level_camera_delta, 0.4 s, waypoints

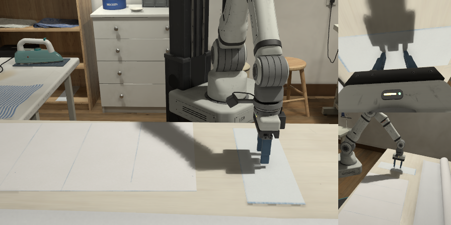R 233 524 859, 0 100 0, 6 0 100, 50. Camera 1428, -1 43 91, 100 2 0

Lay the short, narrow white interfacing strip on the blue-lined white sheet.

R500511500
